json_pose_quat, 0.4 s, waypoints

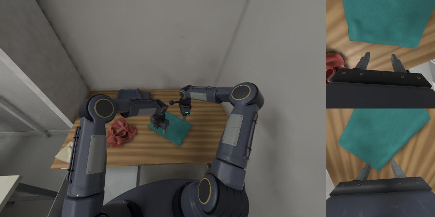R 553 -264 914, 0 1 -100, 100 -4 0, 60. L 486 -88 898, 0 0 -100, -71 -71 0, 60. Base. Head -12 48. Camera 51 -18 1602, 65 -14 -75, -21 -98 0
{"right": {"position": [0.553, -0.264, 0.914], "rotation": [0.003, -0.722, -0.692, 0.000], "gripper": 0.060}, "left": {"position": [0.486, -0.088, 0.898], "rotation": [0.002, -0.924, 0.382, 0.000], "gripper": 0.060}, "base": [0.000, 0.000, 0.000], "head": [-0.210, 0.838]}

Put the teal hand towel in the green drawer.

{"right": {"position": [0.594, -0.250, 0.880], "rotation": [0.002, -0.554, -0.833, -0.001]}, "left": {"position": [0.496, -0.112, 0.873]}, "base": [0.000, 0.000, -0.001], "head": [-0.211, 0.840]}
